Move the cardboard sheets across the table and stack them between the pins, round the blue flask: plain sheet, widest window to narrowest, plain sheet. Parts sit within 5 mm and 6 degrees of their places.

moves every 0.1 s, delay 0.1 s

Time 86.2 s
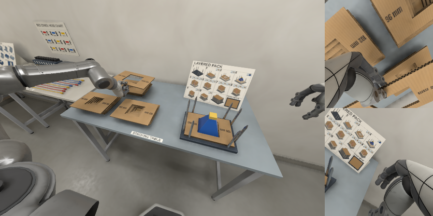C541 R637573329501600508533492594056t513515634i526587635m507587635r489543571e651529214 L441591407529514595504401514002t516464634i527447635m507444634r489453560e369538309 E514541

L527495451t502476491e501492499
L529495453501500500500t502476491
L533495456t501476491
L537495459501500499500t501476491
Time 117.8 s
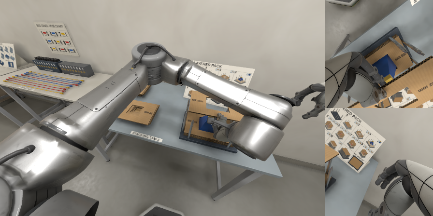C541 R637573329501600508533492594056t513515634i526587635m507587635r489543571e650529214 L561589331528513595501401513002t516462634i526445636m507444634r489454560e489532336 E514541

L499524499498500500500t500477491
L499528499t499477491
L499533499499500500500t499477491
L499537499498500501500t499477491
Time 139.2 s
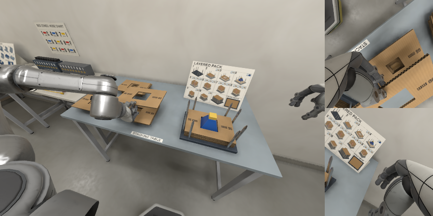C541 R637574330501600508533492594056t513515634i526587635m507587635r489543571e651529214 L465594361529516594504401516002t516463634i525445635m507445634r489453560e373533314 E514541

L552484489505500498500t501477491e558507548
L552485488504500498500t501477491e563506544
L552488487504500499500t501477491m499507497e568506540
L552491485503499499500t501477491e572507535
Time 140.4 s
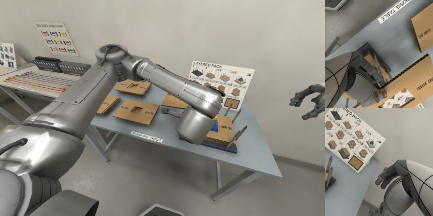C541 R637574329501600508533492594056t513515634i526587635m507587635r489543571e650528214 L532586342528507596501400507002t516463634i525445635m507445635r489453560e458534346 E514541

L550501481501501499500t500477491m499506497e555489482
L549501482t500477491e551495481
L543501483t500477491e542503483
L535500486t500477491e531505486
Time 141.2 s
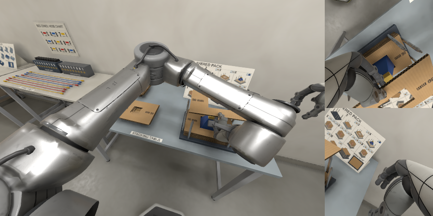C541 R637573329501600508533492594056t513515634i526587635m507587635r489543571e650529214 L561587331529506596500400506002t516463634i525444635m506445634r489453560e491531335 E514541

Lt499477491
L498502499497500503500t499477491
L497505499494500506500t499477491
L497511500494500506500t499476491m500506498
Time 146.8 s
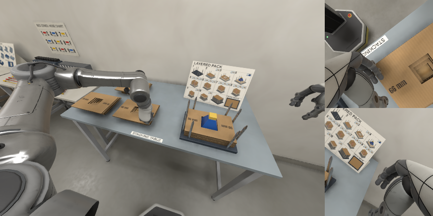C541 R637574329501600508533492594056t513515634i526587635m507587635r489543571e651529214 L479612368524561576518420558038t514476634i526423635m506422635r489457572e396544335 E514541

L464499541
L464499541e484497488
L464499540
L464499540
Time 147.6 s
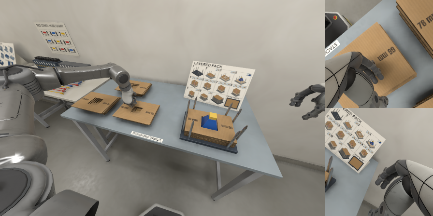C541 R637574329501600508533492594056t513515634i526587635m507587635r489543571e651528214 L449612404524561576518421558038t514476634i526423635m506422635r489457572e383545326 E514541

L466500541
L467502541
L468503541
L471502539
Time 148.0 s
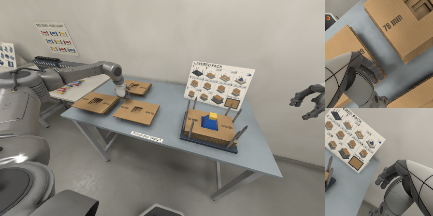C541 R637573329501600508533492594056t513515634i526587635m507587635r489543571e651528214 L434613422524561576518421558038t514476634i526423635m506422635r489457572e385548327 E514541

L476503534
L484502523
L493501510
hold
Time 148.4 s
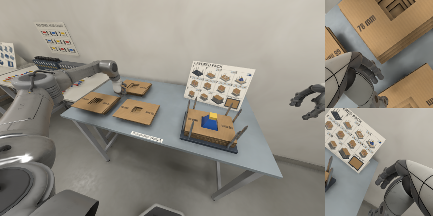C541 R637574329501600508533492594056t513515634i526587635m507587635r489543571e651528213 L425614435524561576518421558038t514476634i526423635m506422635r489457572e391552332 E514541

hold
hold
hold
L501499499
L502499499
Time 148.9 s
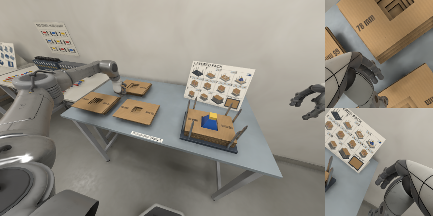C541 R637574329501600508533492594056t513515634i526587635m507587635r489543571e651528214 L425614435524560576518420558038t514476634i526423635m506422635r489457572e392553332 E514541

hold
hold
hold
L502510504t501497500i500502500m500503500
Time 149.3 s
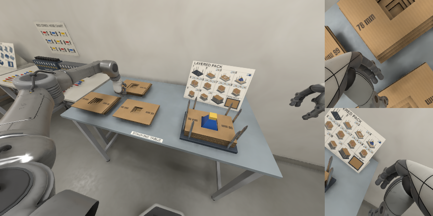C541 R637574329501600508533492594056t513515634i526587635m507587635r489543571e651528214 L425614435524560576518420558038t514476634i526423635m506422635r489457572e392553332 E514541

L504520510t501495500i500504500m500504500
L504523512t501495500m500504500
L503519511t501496500i500504500m500504500
L503513508t501496500i500504500m500504500
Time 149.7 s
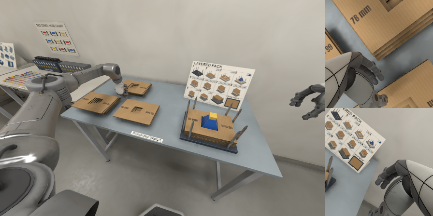C541 R637574329501600508533492594056t513515634i526587635m507587635r489543571e651528214 L427621439524560576518420558030t515472634i526426635m506426635r489457572e397557335 E514541

L502507506t501496500i500504500m500504500
L501503503t501496500i500504500m500504500
Lt501496500i500504500m500504500
Lt501496500i500504500m500504500
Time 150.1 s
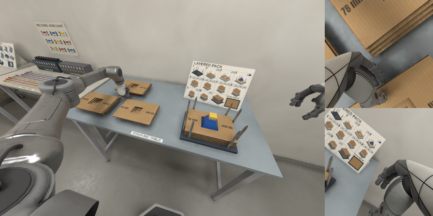C541 R637573329501600508533492594056t513515634i526587635m507587635r489543571e651528213 L428625442524560576518420558020t516467634i526431635m506431635r489457572e401560338 E514541

Lt500501500i500504500m500504500
Li500504500m500504500
Lt500502500i500504500m500504500
Li500504500m500505500
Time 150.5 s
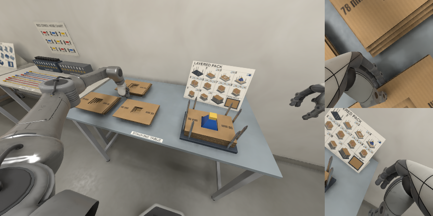C541 R637574329501600508533492594056t513515634i526587635m507587635r489543571e651528214 L428625442524560576518420557015t516467634i526436635m506436635r489457572e401560338 E514541

Li500504500m500505500
Li500505500m500505500
Li500505500m501500500
Lt501495499i499501499m500502499
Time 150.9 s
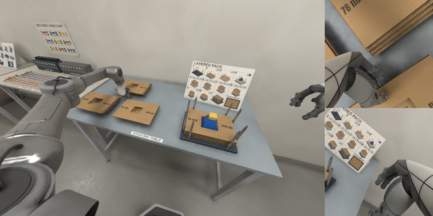C541 R637574329501600508533492594056t513515634i526587635m507587635r489543571e651528213 L428626442524560576518420558011t515468635i526441635m506441636r489457572e401560338 E514541

Lt502485496i498504498m500505497r500499498
Lt502477493i497507496m499509495r500500497
Lt502477493i498510496m499510495r500500497
L499498498t502479493i498511496m499511495r500500497
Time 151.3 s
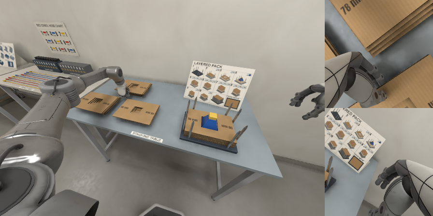C541 R637574329501600508533492594056t513515634i526587635m507587635r489543571e651528213 L428626442524560576518420557006t516465634i525442635m507442635r489456570e401560338 E514541

Lt501480493r500500497
Lt501480493m499512494r500500497
Lt501479493r500500497
L499499499t501479492m499511494r500499497
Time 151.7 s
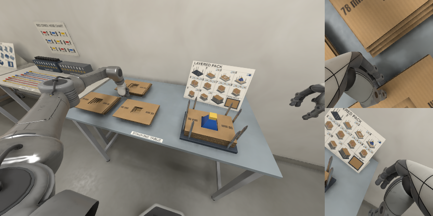C541 R637573329501600508533492594056t513515634i526587635m507587635r489543571e651528213 L428625442524560576518420557005t516464634i526443635m507443635r489457566e401560337 E514541

Lt501479492r500499497
L499498496502500499500t501479492
L498496491506500498500t501480493r500499498
L496490491511500496500t501480493
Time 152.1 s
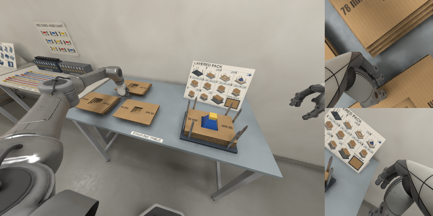C541 R637574329501600508533492594056t513515634i526587635m507587635r489543571e651528213 L427625442524559577517419556005t516464634i526443635m506443635r489456562e399560337 E514541

L497481494515500495500t500479493r500499499
L499474498518500494500t501478492i498510496m500511495r499499499
L501473500519500494500t500478492
L501468502517501494500t500477492i498508497m499509496
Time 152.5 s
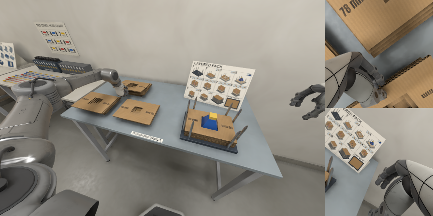C541 R637573329501600508533492594056t513515634i526587635m507587635r489543571e651528214 L427618440527540588512409539002t516464634i525445634m507445634r489454560e387558329 E514541

L502458504515501495500t500477492m498507497e488487491
L506456494511500496500t500476491i498506497
L513465475507500497500t500476491
L518478458504500499500t500476491
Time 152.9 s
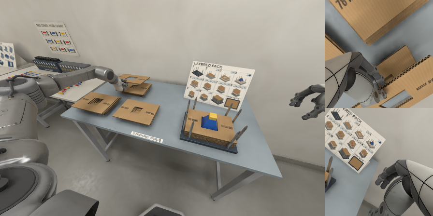C541 R637574329501600508533492594056t513515634i526587635m507587635r489543571e651529213 L428602441529519594505402518002t516464634i526446634m506446634r488454560e380552323 E514541

L520486450t500477492
L521490448t500477492
L521493447t500477491
L521493448t500477491
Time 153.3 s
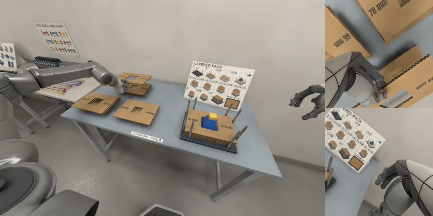C541 R637574329501600508533492594056t513515634i526587635m507587635r489543571e651529214 L436595422529515595504401514002t516464634i526446634m506446634r488454560e372543315 E514541

L521493448500500500500t499477491
L523492448t499477491
L525492449500500499500t499477491i498507498
L528492452500500499500t499477491e502495501
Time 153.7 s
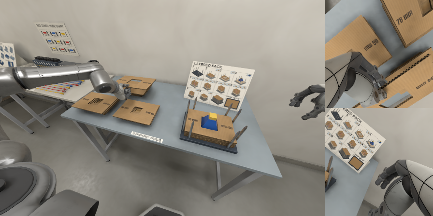C541 R637574329501600508533492594056t513515634i526587635m507587635r489543571e651529214 L445592400529514595504401514002t516464634i526446634m506446634r488454560e368538308 E514541

L532493454501500500500t499477491e507496509
L536493457501500500500t499477491
L539493461501500500500t499477491
L543493463502500499500t498477491
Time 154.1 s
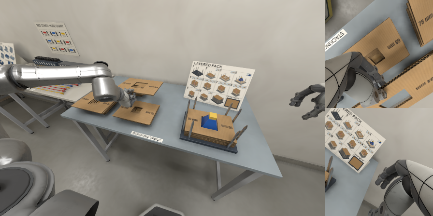C541 R637573329501600508533492594056t513515634i526587635m507587635r489543571e651529214 L459588380529513595503401512002t516464634i526446635m506446634r488454560e370536311 E514541

L545493466t498477491
L547493468502499499500t498477491e547509545
L548494469t498477491
L549495471502500500500t498477491
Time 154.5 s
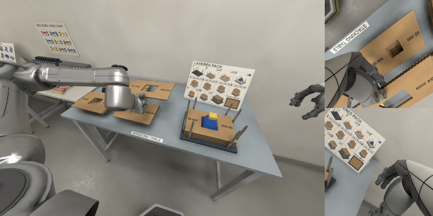C541 R637573329501600508533492594056t513515634i526587635m507587635r489543571e651529214 L477585366529510595502401510002t516464634i526446635m506446634r488454560e385540327 E514541

L550497473502500500500t498477491m500506497
L551498475t498477491e575509534
L552499477t498477491e578504526
L552500478t497477491e576490518
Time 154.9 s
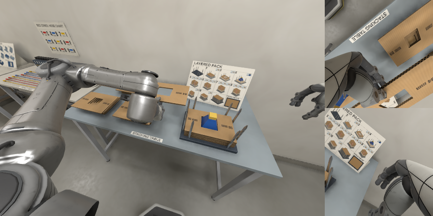C541 R637573329501600508533492594056t513515634i526587635m507587635r489543571e651529214 L498584354529508595502400508002t516464634i526446635m507446634r488454560e413544343 E514541

L552501479501500499500t497477491e575478510
L552500480t497477491m499506498e573473502
L551501480t497477491e570477495
L550501481t497477491e566478489
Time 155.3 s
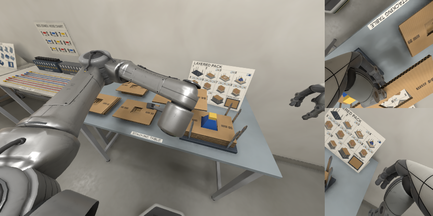C541 R637574329501600508533492594056t513515634i526587635m507587635r489543571e651529214 L521585346528506596501400506002t516464634i526446635m507446634r488454560e446537348 E514541

L551500481t497477491m499507497e561486487
L551500481t497477491e555495486
L551501481t497477491e555491480
L547501482t496477491e549492479
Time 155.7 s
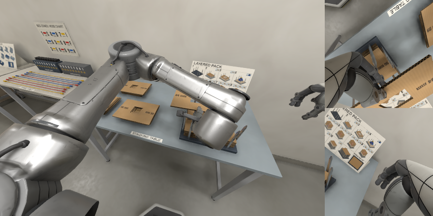C541 R637574329501600508533492594056t513515634i526587635m507587635r489543571e650529214 L543585338528507596501400507002t516463634i526445635m506445634r488454560e473531343 E514541

L541500484t496477491e539499482
L528500488500501499500t496477491
L512499495t496477491
Lt496477491
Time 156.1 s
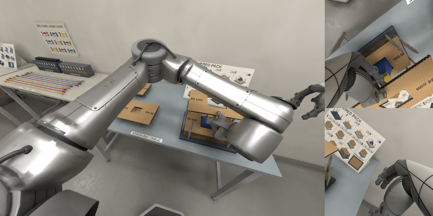C541 R637574329501600508533492594056t513515634i526587635m507587635r489543571e650529215 L560586332528506596501400506002t516463634i526445635m506445634r488454560e490529335 E514541

L497499500t496477491
Lt496477491i498507497
Lt496477491
L499500499500500501500t495477491
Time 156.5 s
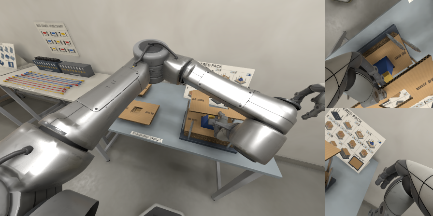C541 R637574329501600508533492594056t513515634i526587635m507587635r489543571e650529214 L561586331528506596500400507002t516463634i526445635m506445634r488454560e491529335 E514541

L498507499497501503500t495477491
L497516499495501504500t495477491
L497522499t495477491
L498525499499500501500t495477491
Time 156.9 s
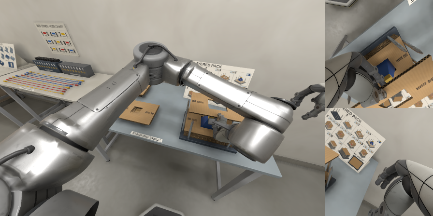C541 R637574329501600508533492594056t513515634i526587635m507587635r489543571e650529214 L561590331529511595504401510002t516463634i526445635m506445634r488454560e490532336 E514541

L499527499t495477491
L499528499499500500500t495477491
L498532499497500501500t494477491
L498535499495500501500t494477491
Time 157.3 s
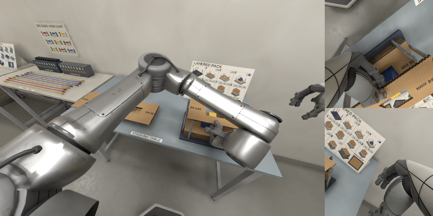C541 R637574329501600508533492594056t513515634i526587635m507587635r489543571e650529214 L561601331529513595505401512002t516463634i526445635m506445634r488454560e492539336 E514541

L499530499496501501500t494477491
L498522499t494477491
L498511499t494477491
Lt494477491
